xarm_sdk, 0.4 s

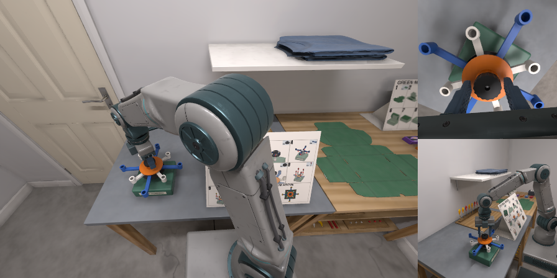R 381 360 148, 1 0 -100, -83 -56 -1, 52. Base. Camera 6 146 616, 72 -4 -69, -5 -100 0
arm.set_servo_cartesian([380.5, 360.4, 148.4, -179.5, -0.1, -56.2])
arm.set_gripper_position(399)
base.move(0.0, 0.0, 0.0)

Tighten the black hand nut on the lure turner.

arm.set_servo_cartesian([381.5, 361.7, 148.0, -180.0, -0.2, -7.8])
base.move(-0.1, 0.0, 0.0)
